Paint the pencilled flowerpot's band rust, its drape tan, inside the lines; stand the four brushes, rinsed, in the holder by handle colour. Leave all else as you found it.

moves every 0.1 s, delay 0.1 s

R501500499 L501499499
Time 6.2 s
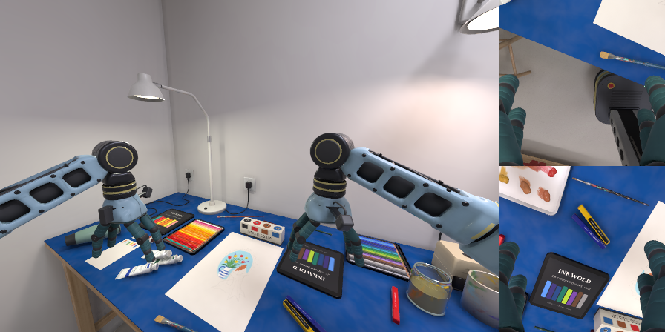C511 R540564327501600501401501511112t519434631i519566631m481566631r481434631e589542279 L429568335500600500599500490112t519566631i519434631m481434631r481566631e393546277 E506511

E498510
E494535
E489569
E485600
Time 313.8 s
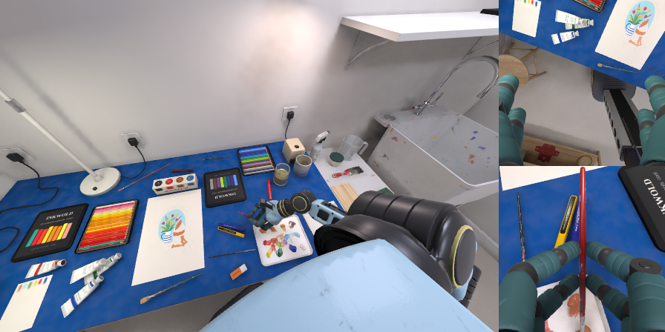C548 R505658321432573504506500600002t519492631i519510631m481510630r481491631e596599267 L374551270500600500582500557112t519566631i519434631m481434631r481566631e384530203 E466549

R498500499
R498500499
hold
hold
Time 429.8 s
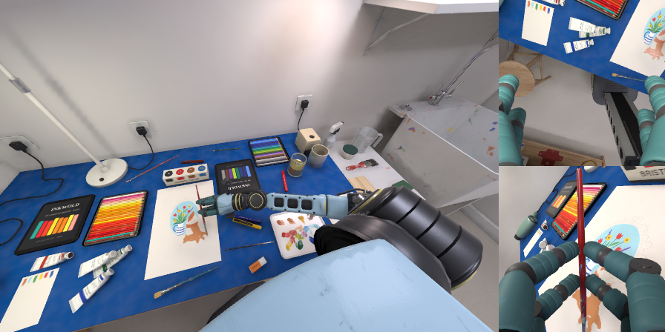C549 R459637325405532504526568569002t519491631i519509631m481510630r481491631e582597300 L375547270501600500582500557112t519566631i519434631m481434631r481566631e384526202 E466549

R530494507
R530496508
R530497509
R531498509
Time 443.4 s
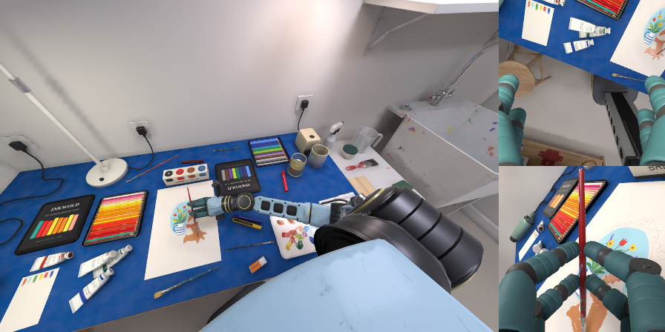C549 R447643325405531504525568569002t519491631i519509631m481510630r481491631e569606297 L375547270501600500582500557112t519566631i519434631m481434631r481566631e384526202 E466549

R499499497
R497499496
R496500497
R496500497
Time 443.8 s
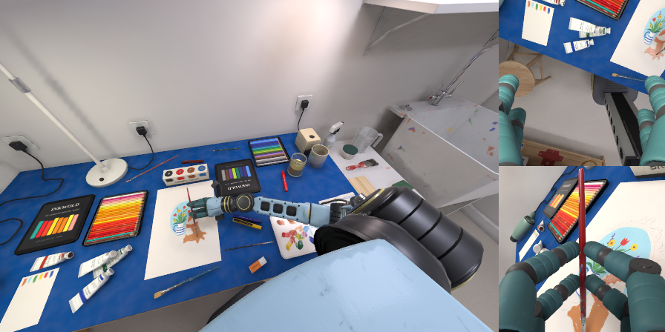C549 R446642324405531504525568569002t519491631i519509631m481510630r481491631e568606297 L375547269500600500582500557112t519566631i519434631m481434631r481566631e384526202 E466549

R497500498
hold
hold
hold
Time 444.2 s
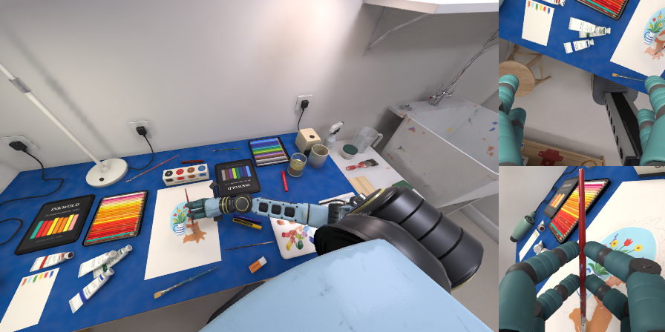C549 R445643324405531504525568569002t519491631i519509631m481510630r481491631e567607297 L375547270501600500582500557112t519566631i519434631m481434631r481566631e384526202 E466549

hold
R500500499
R499500498
R498499497
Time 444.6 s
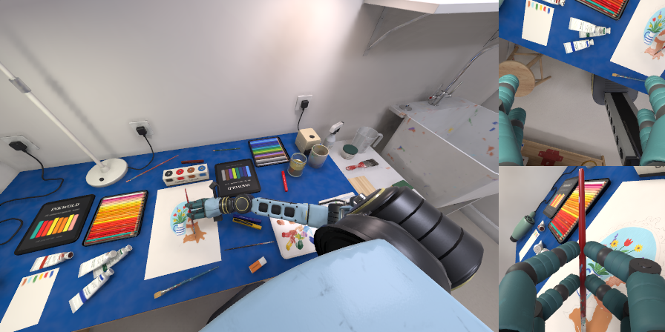C549 R444643324405531504525568569002t519491631i519509631m481510630r481491631e567607297 L375547270501600500582500557112t519566631i519434631m481434631r481566631e384526202 E466549

hold
R498499497
hold
R499500498
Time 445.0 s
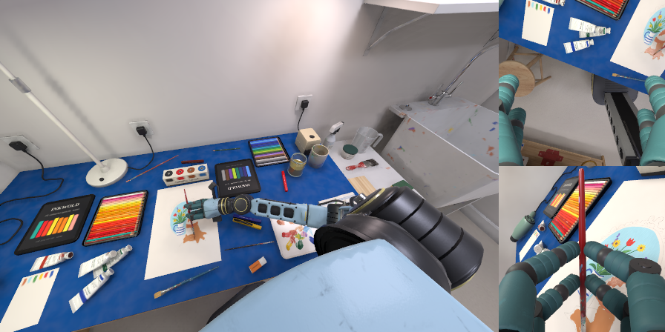C549 R444643323405531504525568569002t519491631i519509631m481510630r481491631e566607296 L375547270501600500582500557112t519566631i519434631m481434631r481566631e384526202 E466549

hold
hold
hold
hold
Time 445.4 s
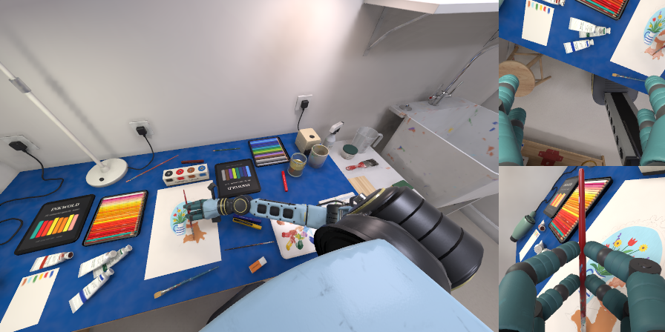C549 R443643323405531504525568569002t519491631i519509631m481510630r481491631e566607296 L375547270501600500582500557112t519566631i519434631m481434631r481566631e384526202 E466549

R499499499
R498499499
R497499498
R497499498
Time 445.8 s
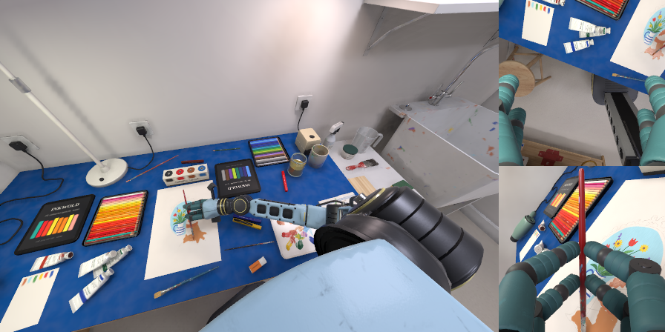C549 R443643323405531504525568569002t519491631i519509631m481510630r481491631e565607296 L375547270501600500582500557112t519566631i519434631m481434631r481566631e384526202 E466549

R497499498
R497499498
R498499499
R499499499
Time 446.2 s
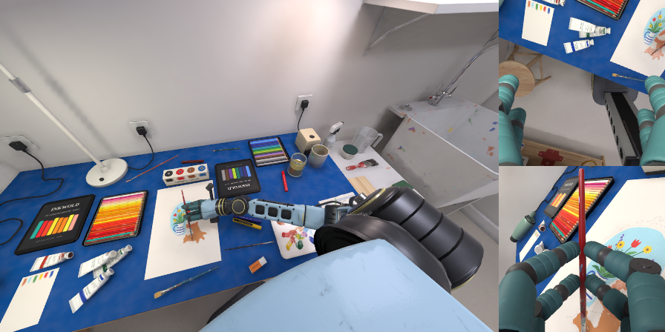C549 R441643322405531504525568569002t519491631i519509631m481510630r481491631e564608296 L375547270501600500582500557112t519566631i519434631m481434631r481566631e384526202 E466549

hold
hold
R499499499
R498499499
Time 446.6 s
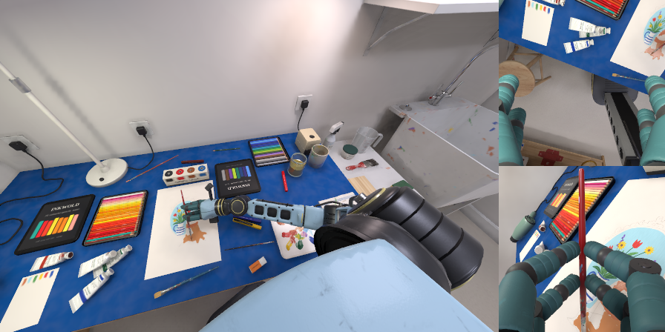C549 R441643322405531504525568569002t519491631i519509631m481510630r481491631e564608296 L375547270501600500582500557112t519566631i519434631m481434631r481566631e384526202 E466549

R497499499
R497499500
R496499500
R497499499
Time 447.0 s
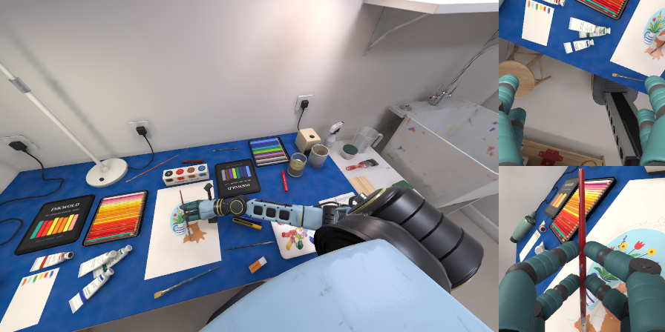C549 R440643322405531504525568569002t519491631i519509631m481510630r481491631e563608296 L375547269501600500582500557112t519566631i519434631m481434631r481566631e384526202 E466549

R498499499
hold
hold
hold
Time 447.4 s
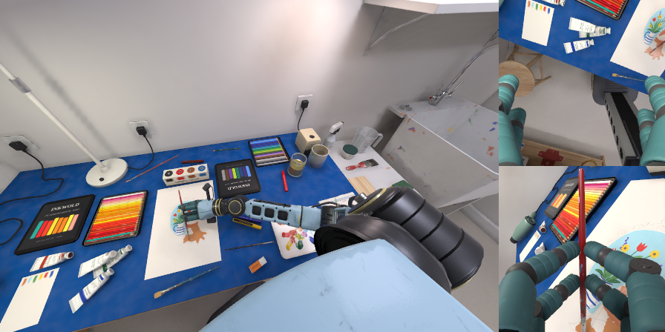C549 R439642322405531504525568569002t519491631i519509631m481510630r481491631e562608296 L375547269501600500582500557112t519566631i519434631m481434631r481566631e384526202 E466549

R499499499
R497499499
R496499499
R496500499
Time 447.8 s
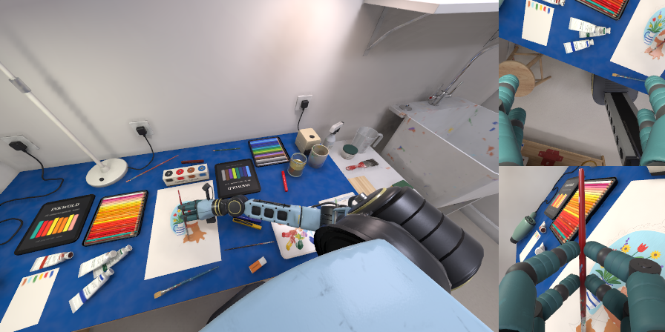C549 R438642322405531504525568569002t519491631i519509631m481510630r481491631e561609296 L375547269501600500582500557112t519566631i519434631m481434631r481566631e384526202 E466549

R496500499
R497500498
R498499498
hold
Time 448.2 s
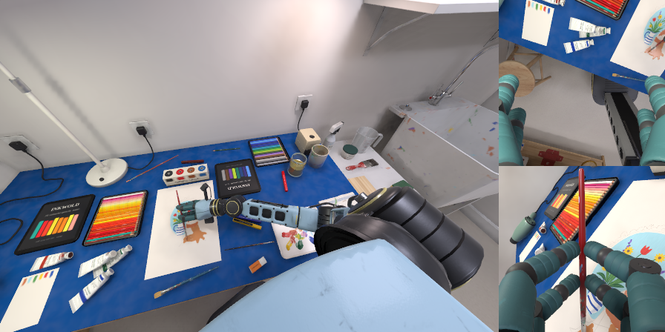C549 R437643322405531504525568569002t519491631i519509631m481510630r481491631e560609295 L375547270501600500582500557112t519566631i519434631m481434631r481566631e384526202 E466549

hold
hold
hold
R500500500
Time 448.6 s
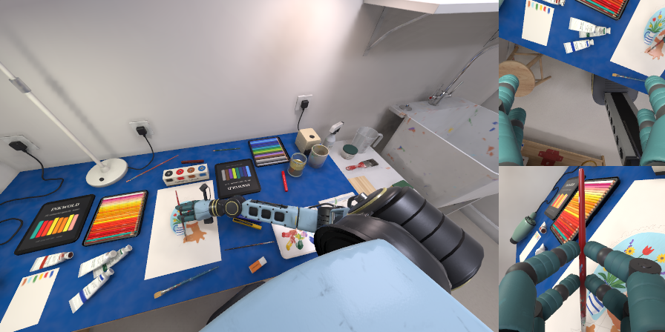C549 R436642322405531504525568569002t519491631i519509631m481510630r481491631e560609295 L375547270501600500582500557112t519566631i519434631m481434631r481566631e384526202 E466549

R499500500
R498500499
R498500499
R498499498
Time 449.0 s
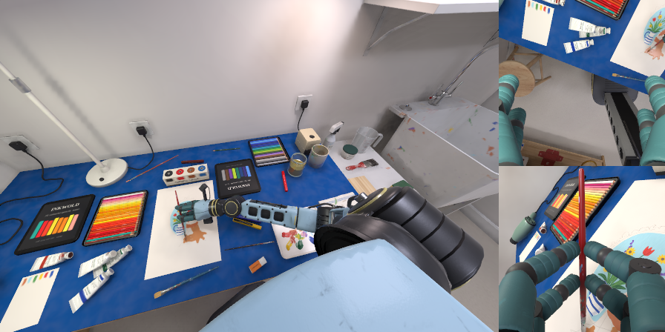C549 R436643322405531504525568569002t519491631i519509631m481510630r481491631e559609295 L375547270501600500582500557112t519566631i519434631m481434631r481566631e384526202 E466549

R499499498
R499499498
hold
hold
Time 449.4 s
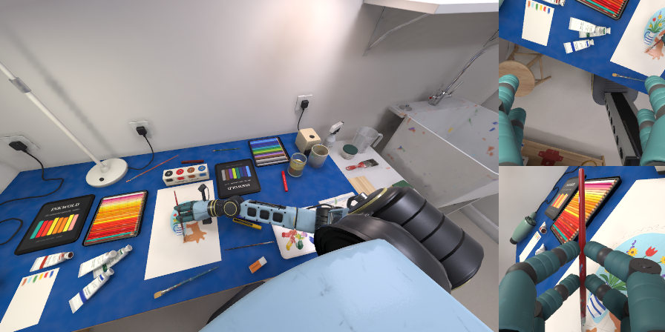C549 R435643321405531504525568569002t519491631i519509631m481510630r481491631e559610295 L375547269501600500582500557112t519566631i519434631m481434631r481566631e384526202 E466549

hold
R500499498
R499499497
R498499496
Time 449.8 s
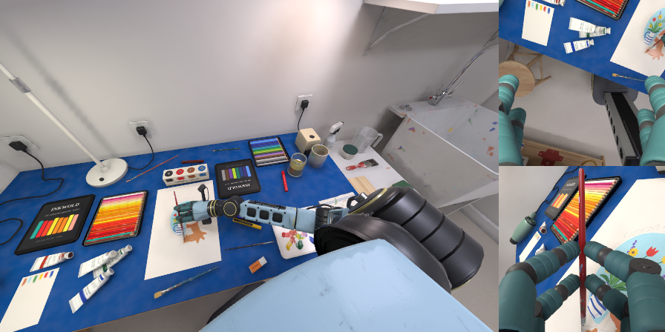C549 R435643321405531504525568569002t519491631i519509631m481510630r481491631e558610295 L375547270501600500582500557112t519566631i519434631m481434631r481566631e384526202 E466549

R497499496
R497499496
R497499496
hold
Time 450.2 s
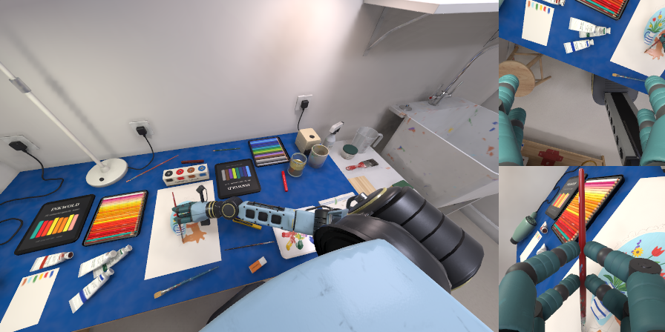C549 R433643320405531504525568569002t519491631i519509631m481510630r481491631e557611293 L375547269501600500582500557112t519566631i519434631m481434631r481566631e384526202 E466549

hold
hold
hold
R500499499
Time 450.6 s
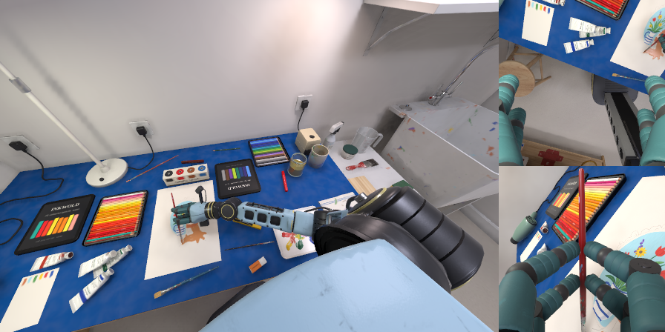C549 R433643319405531504526568569002t519491631i519509631m481510630r481491631e557611293 L375547270501600500582500557112t519566631i519434631m481434631r481566631e384526202 E466549

R499499498
R498499498
R498499498
hold
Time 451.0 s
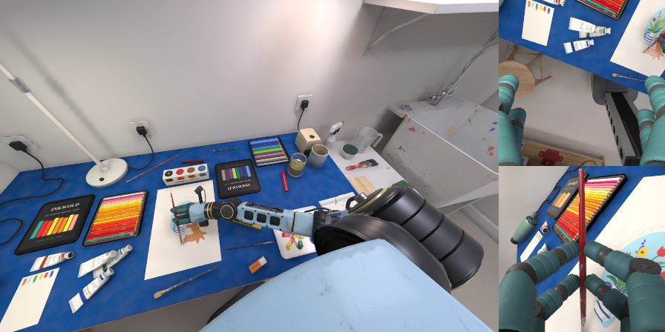C549 R432642319405531504525568569002t519491631i519509631m481510630r481491631e556611293 L375547269501600500582500557112t519566631i519434631m481434631r481566631e384526202 E466549

hold
R501499499
hold
hold
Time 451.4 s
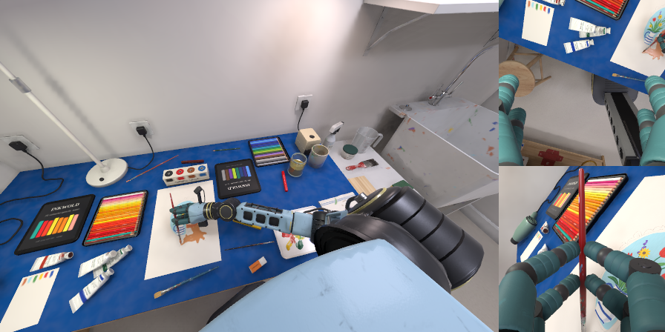C549 R432642319405531504525568569002t519491631i519509631m481510630r481491631e556611292 L375547270501600500582500557112t519566631i519434631m481434631r481566631e384526202 E466549

hold
R500500499
hold
R500500498
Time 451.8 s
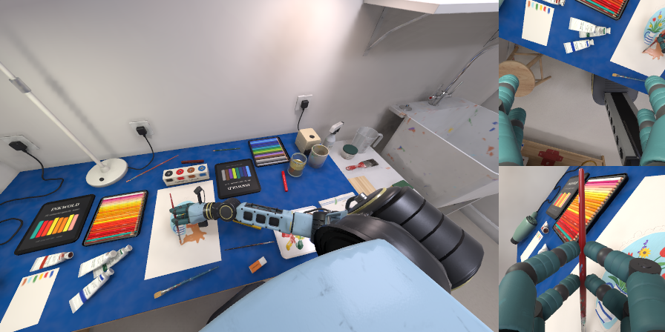C549 R432642318405531504525568569002t519491631i519509631m481510630r481491631e556611292 L375547270501600500582500557112t519566631i519434631m481434631r481566631e384526202 E466549

hold
hold
hold
R502499501
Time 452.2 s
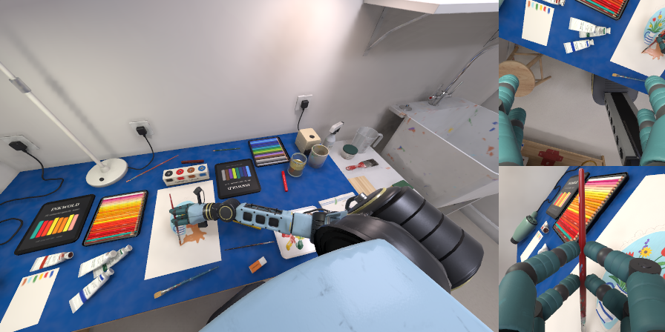C549 R432643318405531504525568569002t519491631i519509631m481510630r481491631e556611292 L375547269501600500582500557112t519566631i519434631m481434631r481566631e384526202 E466549

R503499502
R503499504
R503499504
R503500504
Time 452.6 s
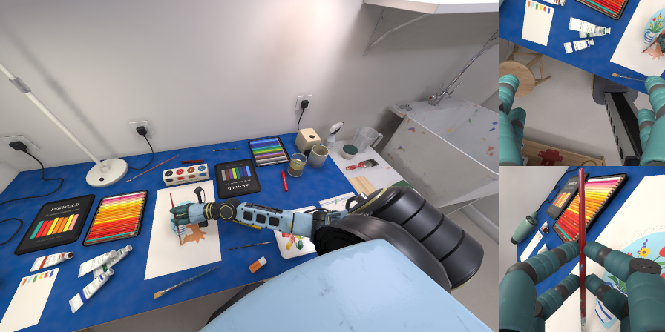C549 R432642319405531504525568569002t519491631i519509631m481510630r481491631e556611293 L375547270501600500582500557112t519566631i519434631m481434631r481566631e384526202 E466549

R503500503
hold
R502499501
hold
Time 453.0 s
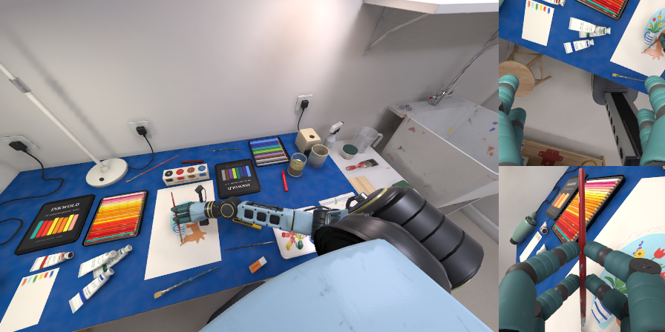C549 R433643320405531504525568569002t519491631i519509631m481510630r481491631e557611294 L375547269501600500582500557112t519566631i519434631m481434631r481566631e384526202 E466549

R501499500
hold
hold
R501499501
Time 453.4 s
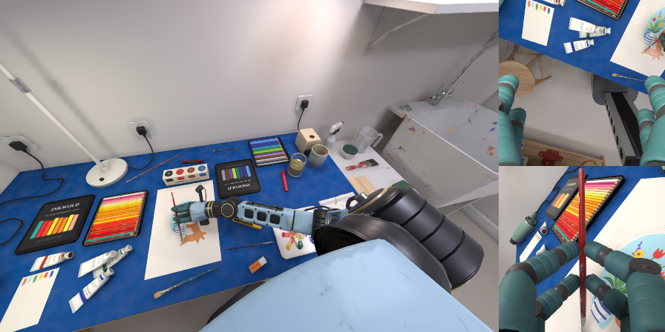C549 R433643320405531504525568569002t519491631i519509631m481510630r481491631e557610294 L375547269501600500582500557112t519566631i519434631m481434631r481566631e384526202 E466549

R501499502
R501500503
R502500503
R502500503
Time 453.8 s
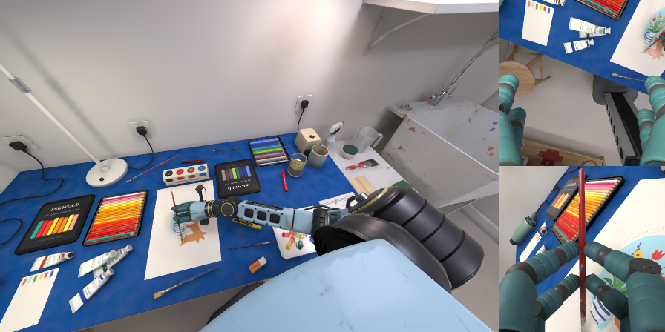C549 R433643321405531504525568569002t519491631i519509631m481510630r481491631e557610295 L375547270501600500582500557112t519566631i519434631m481434631r481566631e384526202 E466549

R502499503
R502499502
hold
hold
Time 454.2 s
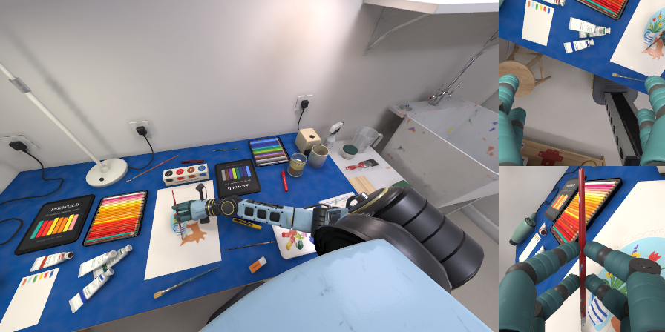C549 R433643322405531504525568569002t519491631i519509631m481510630r481491631e557610295 L375547269501600500582500557112t519566631i519434631m481434631r481566631e384526202 E466549

hold
R500500501
R500500502
R500499504
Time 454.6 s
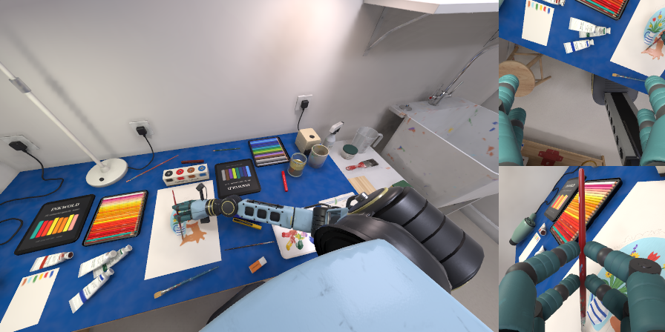C549 R433643322405531504525568569002t519491631i519509631m481510630r481491631e556610296 L375547269501600500582500557112t519566631i519434631m481434631r481566631e384526202 E466549

R500499504
R500499504
R500499504
hold
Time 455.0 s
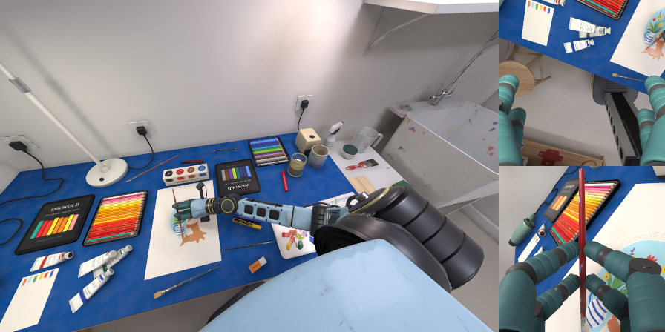C549 R433643324405531504525568569002t519491631i519509631m481510630r481491631e556609297 L375547269501600500582500557112t519566631i519434631m481434631r481566631e384526202 E466549

hold
R501499500
hold
hold
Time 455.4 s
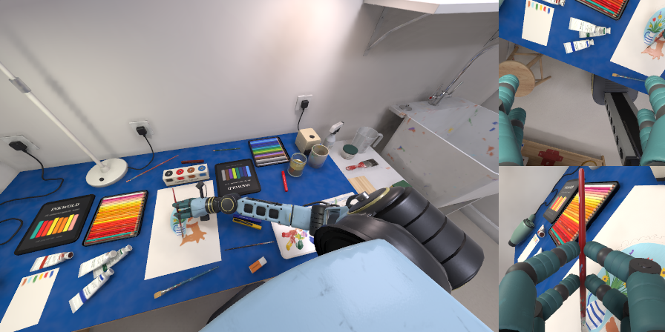C549 R433643324405531504525568569002t519491631i519509631m481510630r481491631e556609297 L375547269501600500582500557112t519566631i519434631m481434631r481566631e384526202 E466549

hold
hold
R501499500
R502499502
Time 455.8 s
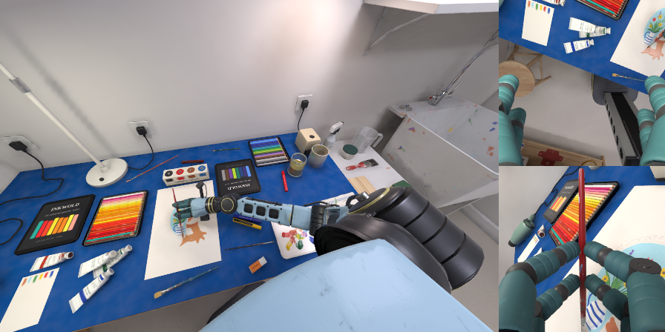C549 R433643324405531504525568569002t519491631i519509631m481510630r481491631e556609297 L375547269501600500582500557112t519566631i519434631m481434631r481566631e384526202 E466549

R503499503
R504499503
R504499503
hold
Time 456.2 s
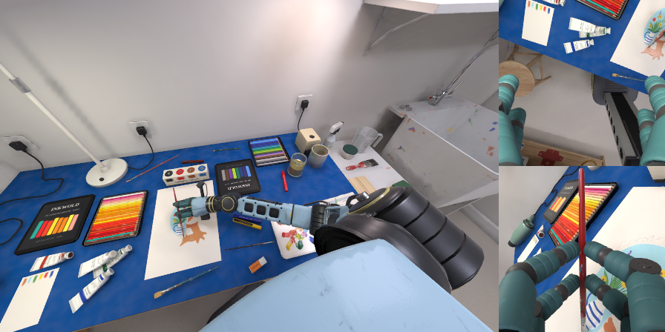C549 R433642325405531504526568569002t519491631i519509631m481510630r481491631e556609297 L375547270501600500582500557112t519566631i519434631m481434631r481566631e384526202 E466549

R502499501
hold
hold
R502499501
